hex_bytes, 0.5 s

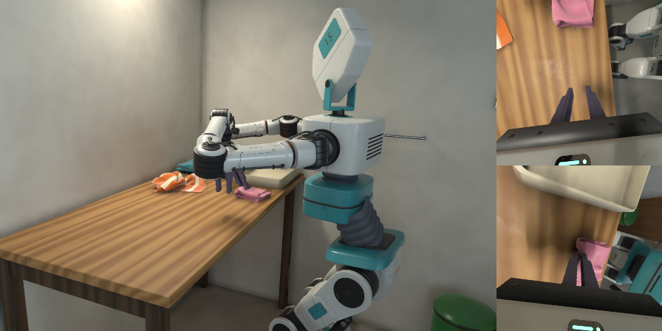R 1 463 1550, 45 86 -24, 80 -50 -32, 9. L -73 391 1284, 5 99 13, 93 0 -38, 30. Base. Camera 1290, 1 23 97, 100 -4 0

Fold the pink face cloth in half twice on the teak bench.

7FA7F17B589080A7F8C09800800800800800800C3D800800800
